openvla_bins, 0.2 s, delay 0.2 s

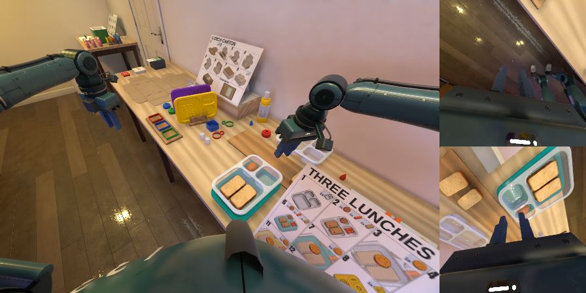R 195 18 506, -18 64 74, -93 13 -33, 26. L -380 -79 591, 0 72 70, 92 27 -28, 26. Base. Head 6 45. Camera 577, 0 -71 -70

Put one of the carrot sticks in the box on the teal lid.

165 155 119 105 158 165 60 128 128 128 128 128 128 59 128 128 128 128 128
